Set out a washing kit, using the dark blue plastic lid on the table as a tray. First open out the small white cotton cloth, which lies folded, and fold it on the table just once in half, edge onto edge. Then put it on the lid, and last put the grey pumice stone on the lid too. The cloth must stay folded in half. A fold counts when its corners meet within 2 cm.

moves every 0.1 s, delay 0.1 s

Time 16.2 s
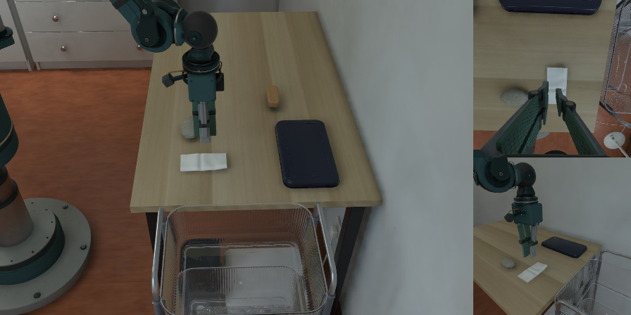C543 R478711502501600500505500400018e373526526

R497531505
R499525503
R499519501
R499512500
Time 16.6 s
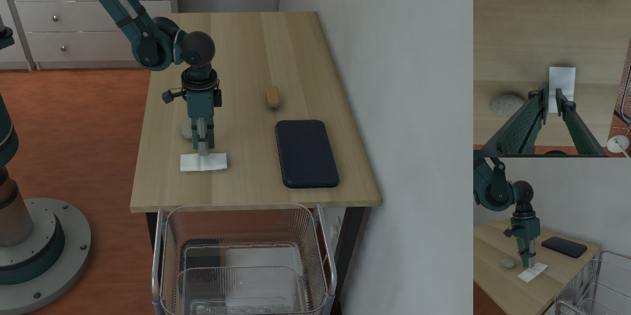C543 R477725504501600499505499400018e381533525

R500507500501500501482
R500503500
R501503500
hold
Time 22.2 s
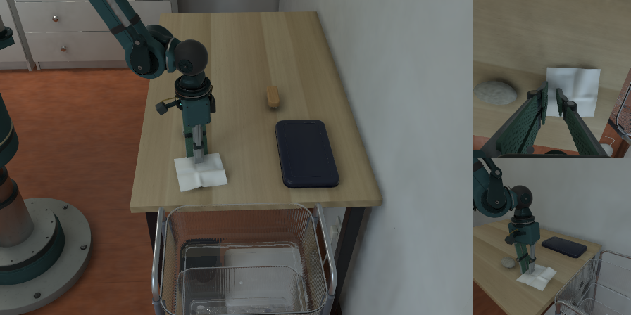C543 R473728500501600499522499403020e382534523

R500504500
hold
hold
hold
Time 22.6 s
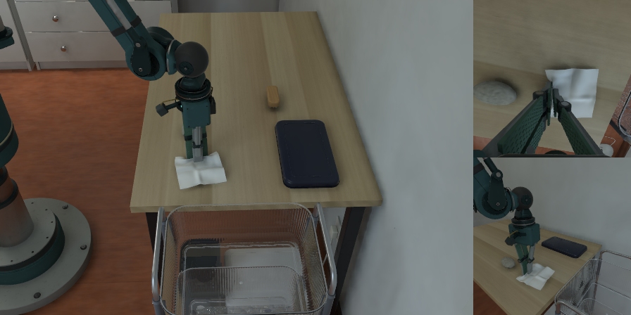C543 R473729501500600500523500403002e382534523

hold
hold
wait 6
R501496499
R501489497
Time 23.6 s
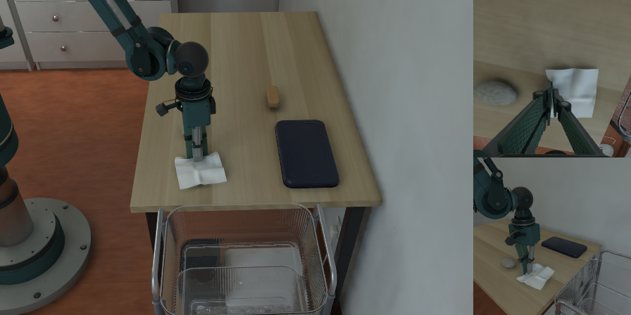C543 R473728500500600500523500403002e382534523

R501482492
R503480487
R505482481
R506488475
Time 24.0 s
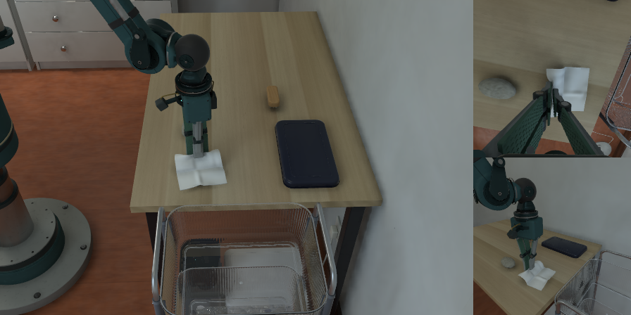C543 R474721496500600500523500403002e378531522

R507496471
R507505472
R506511478
R504515485
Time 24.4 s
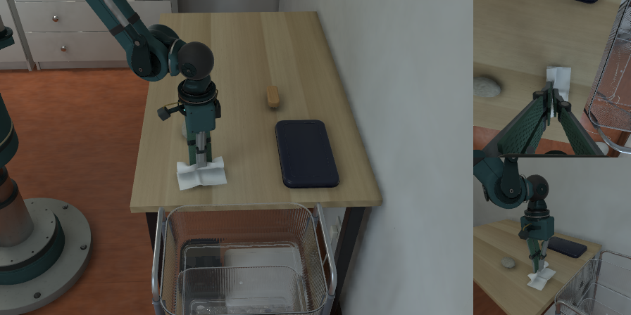C543 R476720484500600501523501403002e378532516

R502514492
R500512496499500500515
hold
R500502500
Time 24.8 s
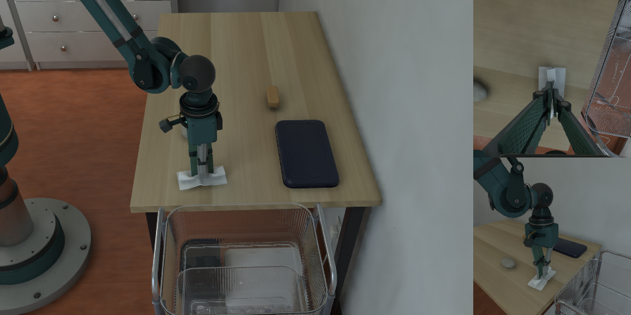C543 R477726481500600500523500403002e382536513

hold
hold
hold
R500498500500500500507
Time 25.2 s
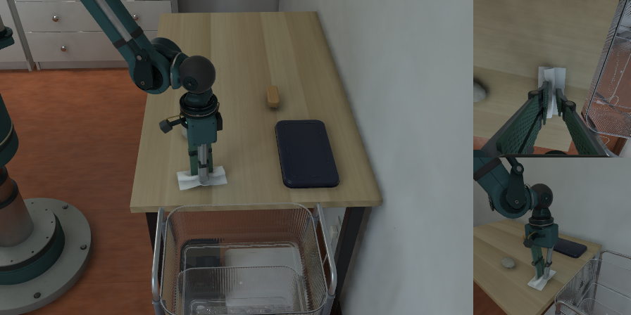C543 R477726481500600500523500403018e382536513

R500490500
R500481500
R500477500
R500477500
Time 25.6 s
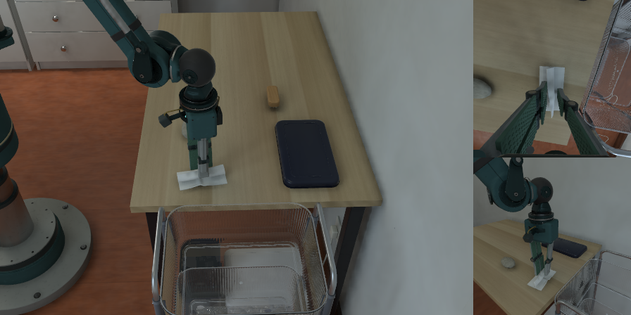C543 R477720481500600500523500403025e379534514

R500483500
R500490500
R500496500
hold
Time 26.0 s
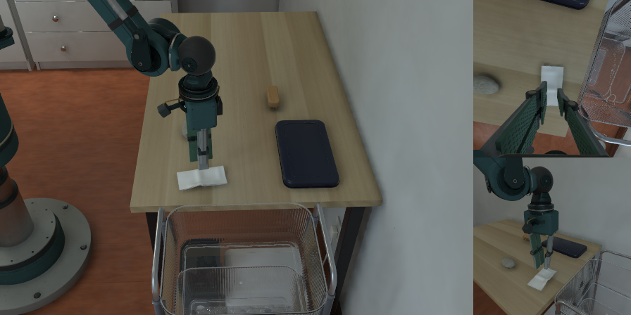C543 R477714481500600500523500403025e375529516

hold
R500508500500501500500
R499516501500502500500
R499523501
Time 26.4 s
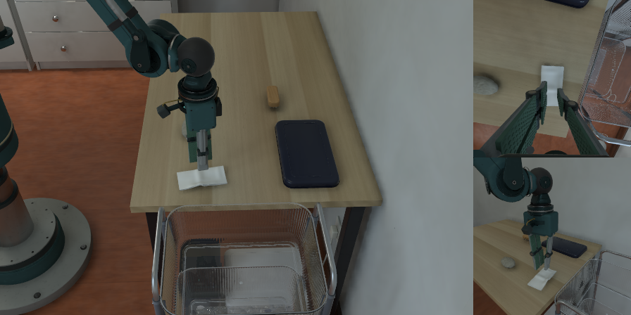C543 R477717481500600500521500402025e377531515

R498524501500501500500
R499522500
R500516500
R500511500
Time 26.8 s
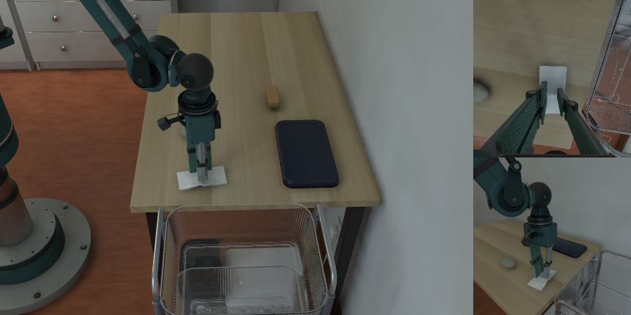C543 R476726481500600500520500402024e381535514

R500506500500500501490
R500503500500500500490
R500504500500500500490
hold
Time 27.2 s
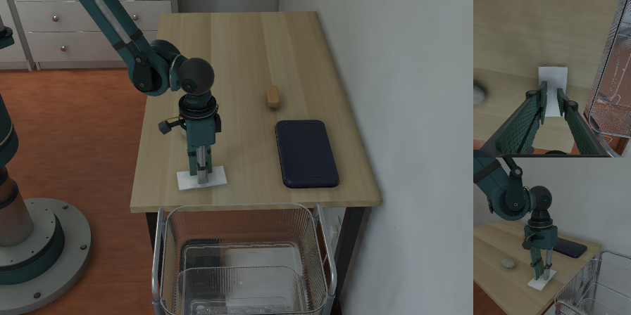C543 R476728481500600500520500402022e383537513

R500503500500500500490
R501503500500500500492
R501503500500500500494
hold
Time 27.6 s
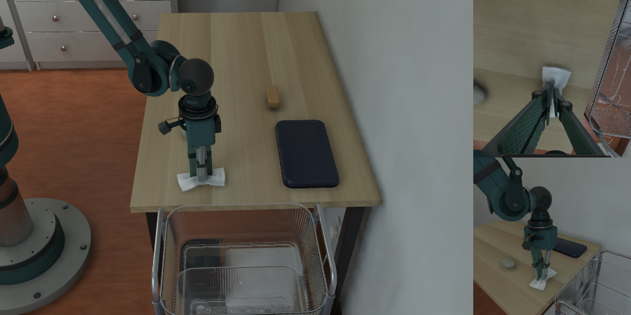C543 R476728482500600500520500402006e383537513

hold
hold
R500502499500500500490
hold
hold
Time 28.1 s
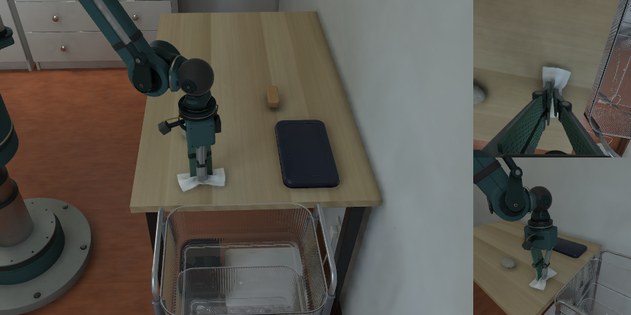C543 R476728481500600500520500402004e383537513

hold
R500494500
R501485500
R501475500
R504468500500502500500
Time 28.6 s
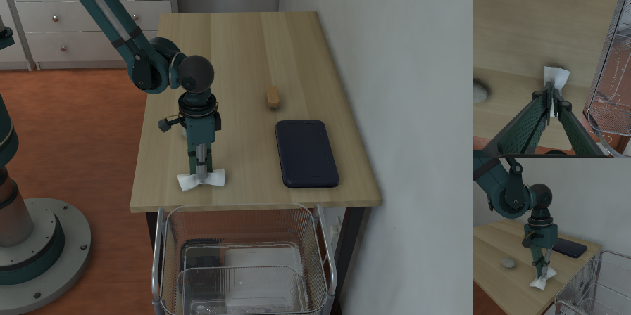C543 R477725481500600500520500402004e381535514

R515466503500512500500
R529470505499523500500
R541482507499528500500
R548493509500529499500
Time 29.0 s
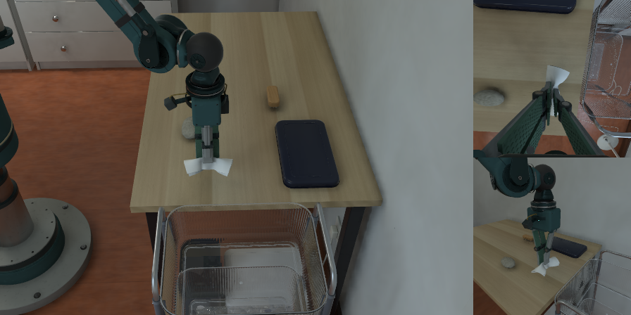C543 R483711482499600500502500400004e376531517

R551500509500528498500
R551500509500528498500
R551501509499528497500
R551501508499529497500
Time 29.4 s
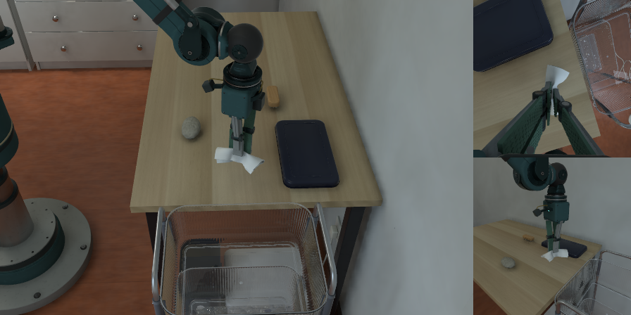C543 R504709486498600500460499408004e386539519

R551501509500529497500
R551501509500528498500
R550503509500528498500
R549506508499529497500
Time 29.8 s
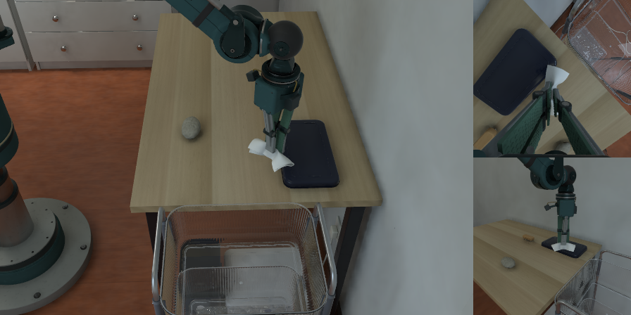C543 R527709490498600500425498434004e398551520

R543509507499529497500
R535510507499529497500
R526509505500529497500
R518507503500526498500
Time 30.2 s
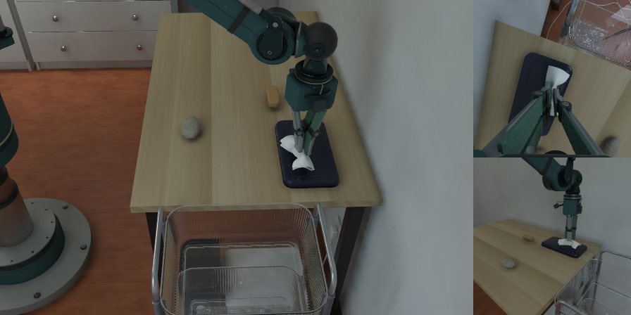C543 R545712493498600500404498472004e408564521

R510504501500516498500
hold
hold
hold
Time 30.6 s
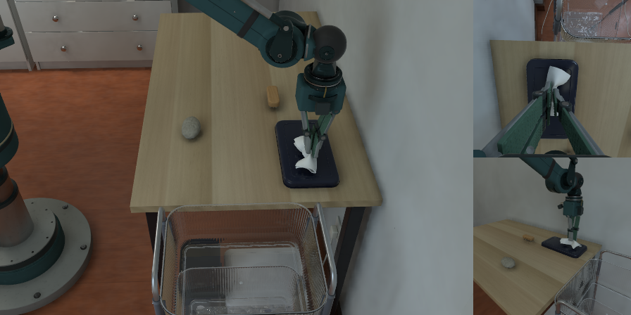C543 R550714493500600500400500496004e411568521

hold
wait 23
R500501500
R500506500
R500511500
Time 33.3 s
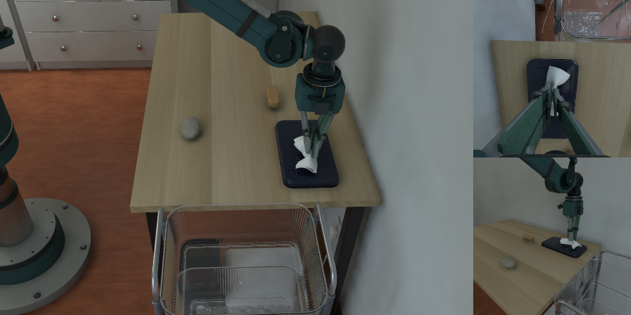C543 R550714493500600500400500496004e410568521

R500515500
R500516500
R500513500
R500508500500500500515
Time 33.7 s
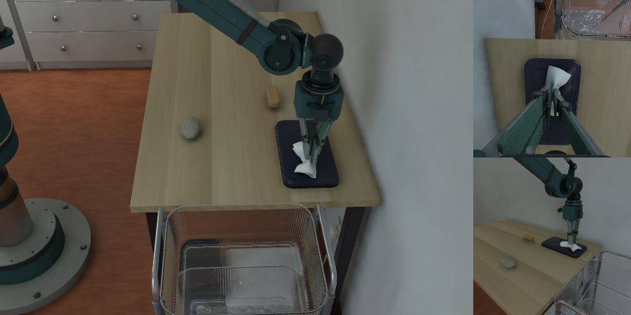C543 R550721493500600500400500496004e413572521

hold
hold
R500500500
hold
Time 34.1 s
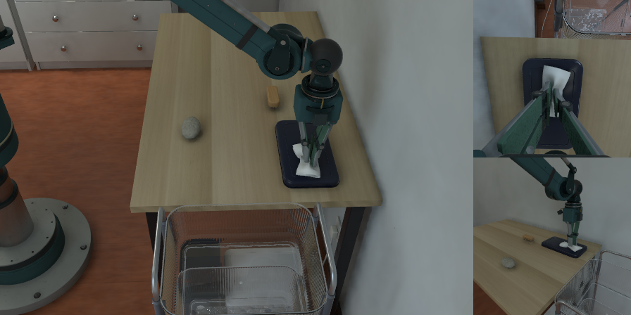C543 R550722493500600500400500496011e413572521

hold
hold
hold
R500492500
R499482500
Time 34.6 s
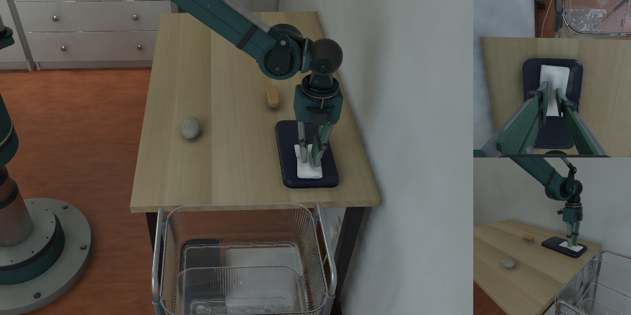C543 R550721493500600500400500496019e412571521

R495471502
R489467505
R471470513
R455480520500500500540
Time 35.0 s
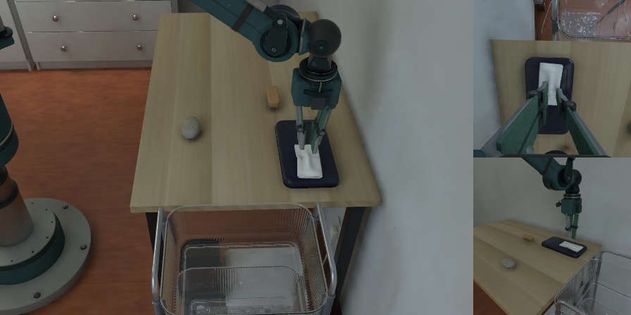C543 R544708496501600500400501496019e405559523

R445489525500500501540
R443497526500500501540
R442500526500500502540
R442500525501500503540
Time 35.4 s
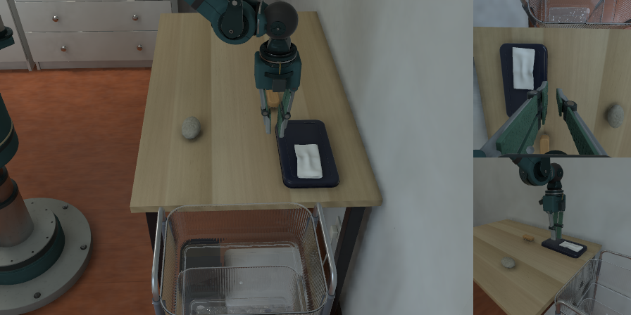C543 R522706506502600499400502496028e394544527

R442501525501500503540
R442500526501500503536
R443500526
R443502525501499503500
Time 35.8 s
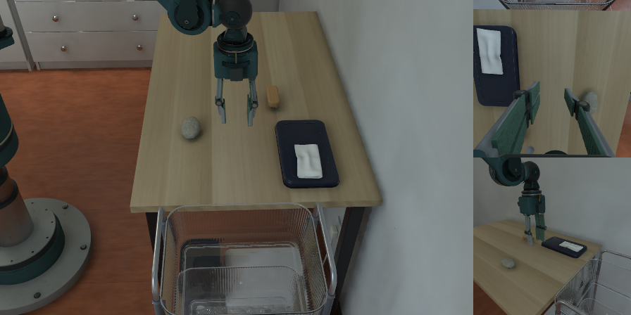C543 R497706517502600499400502496066e380531533

R445505524
R451509522
R460510518
R470510514
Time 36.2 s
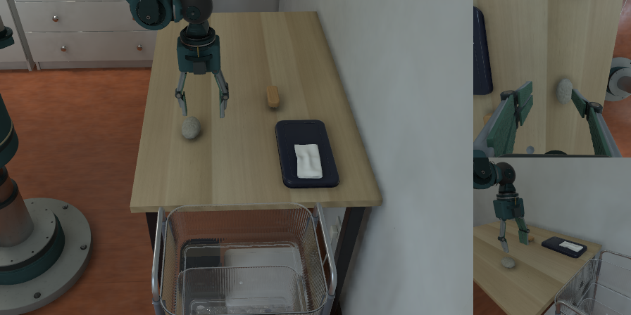C543 R474708528502600499400502496093e369522538

R479508509
R488505505
R495503502
hold
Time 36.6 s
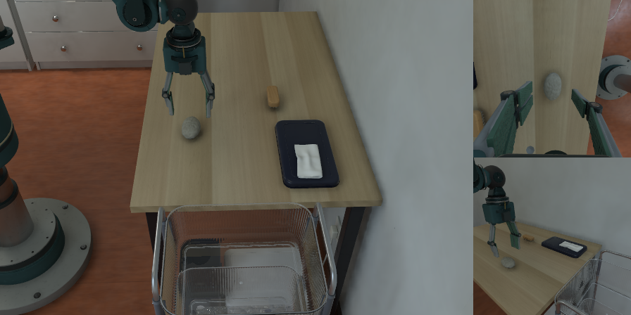C543 R466711531501600500400501496093e367520539

hold
hold
R500508500500500500494
R500516501500501500500
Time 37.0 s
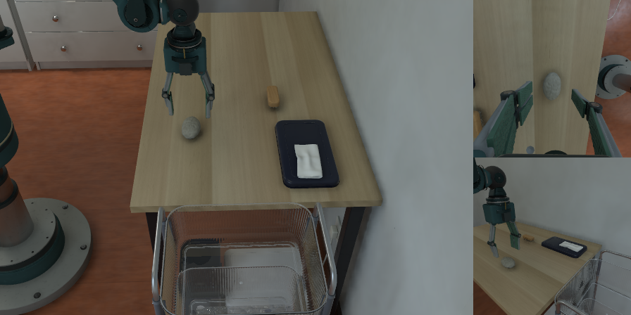C543 R466712531500600500400500495093e368521539

R500524501
R499527500500501500500
R500525500
R499520500
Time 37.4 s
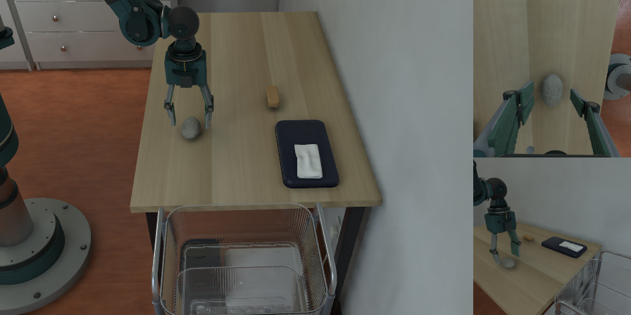C543 R466722531500600500400500497087e374526539

R499514500
R500509500
R500504500
hold
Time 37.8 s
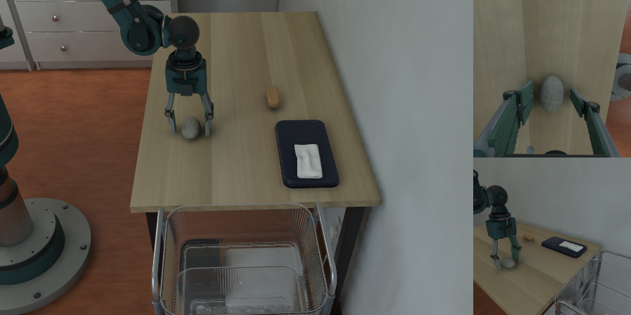C543 R466728531500600500400500497087e380530538

R500499500500500500460
R500500500500500500460
R500500500500500500460
hold
R500500500500500500460
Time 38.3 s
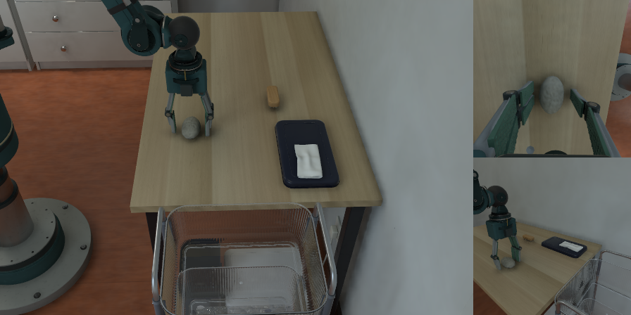C543 R466728531500600500400500497078e380530538

R500500500500500500460
R500500500500500500490
R500500500500500500490
R500500500500500500490
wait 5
R500492500
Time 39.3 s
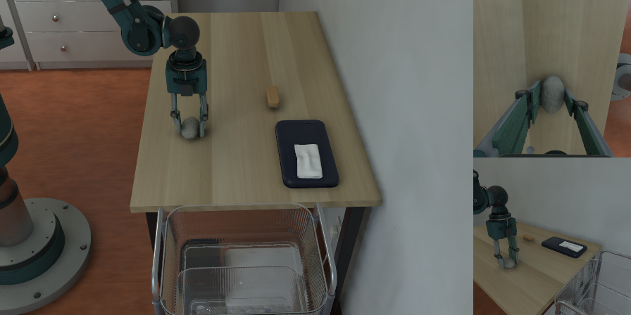C543 R466728531500600500400500497055e380530538

R500483500
R502474500
R508471500
R522472499
